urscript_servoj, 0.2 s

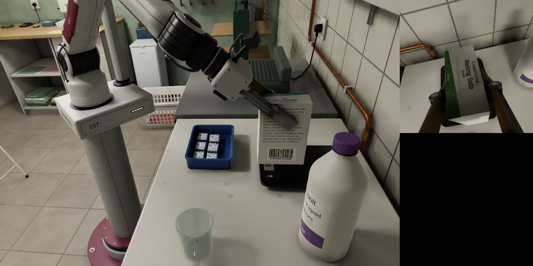R joints -5 40 79 62 34 -85, 768 208 1026, 55 54 -63, 70 -71 0, 49. Camera 1103 -263 1338, -69 49 -53, 61 79 -7
servoj([-0.0953, 0.7061, 1.3728, 1.0854, 0.5859, -1.4751])
rq_move(168)

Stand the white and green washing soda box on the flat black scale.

servoj([-0.1807, 0.8109, 1.2062, 0.9952, 0.5487, -1.3178])
rq_move(185)
